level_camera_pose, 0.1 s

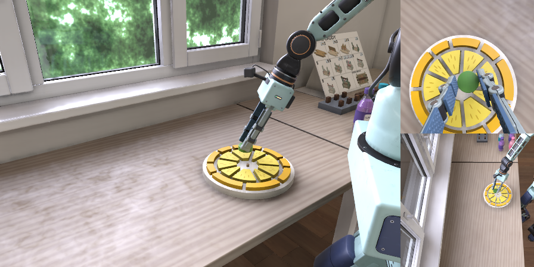R 129 375 771, -41 91 2, 4 -1 100, 38. Base. Camera 466, 0 42 91, 100 0 0
R532594443459591502504499600038 B500500500

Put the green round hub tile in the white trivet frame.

R533595437459591500500500600031
